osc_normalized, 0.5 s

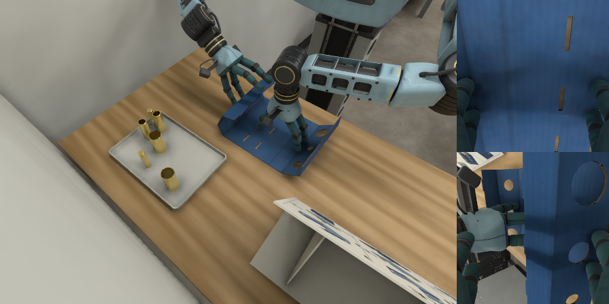R 403 -61 109, 0 78 -62, 0 -62 -78, 112, tips 19 -66 131, 19 66 131, -19 66 131, -19 -66 131. L 404 58 18, 0 7 -100, 0 -100 -7, 112, tips 18 66 131, 19 -66 131, -19 -66 131, -19 66 131. Base. Camera 840 243 594, -41 -38 -83, -64 77 -3

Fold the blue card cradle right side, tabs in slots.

[-0.004, -0.336, 0.127, 0.000, 0.000, 0.000, -1.00, 0.000, 0.000, 0.000, 0.000, 0.007, 0.000, 0.000, 0.000, 0.000, 0.000, 0.000, 0.000, 0.000, 0.002, 0.000, 0.000, 0.000, 0.000, -1.00, 0.000, 0.000, 0.000, 0.000, 0.000, 0.000, 0.000, 0.000, 0.000, 0.000, 0.000, 0.000, 0.000, 0.000, 0.000]
